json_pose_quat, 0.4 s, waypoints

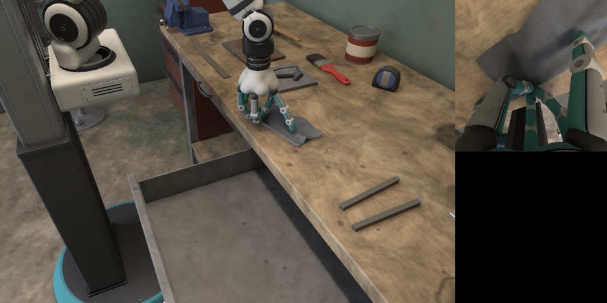R 443 -248 166, 1 -5 -100, -97 -24 0, 1, tips 0 -7 141, 96 -31 142, 6 7 142, -6 7 142, -97 -32 141. Camera 67 -951 702, 29 72 -63, 92 -39 -3
{"arm": {"position": [0.443, -0.248, 0.166], "rotation": [0.016, 0.787, -0.616, 0.021], "gripper": 0.001, "thumb": [0.000, -0.007, 0.141], "index": [0.096, -0.031, 0.142], "middle": [0.006, 0.007, 0.142], "ring": [-0.006, 0.007, 0.142], "little": [-0.097, -0.032, 0.141]}}

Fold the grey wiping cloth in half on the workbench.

{"arm": {"position": [0.446, -0.247, 0.171], "rotation": [0.008, 0.787, -0.616, 0.011], "gripper": 0.000, "thumb": [0.000, -0.003, 0.138], "index": [0.092, -0.030, 0.144], "middle": [0.002, 0.003, 0.139], "ring": [-0.002, 0.002, 0.139], "little": [-0.091, -0.029, 0.144]}}
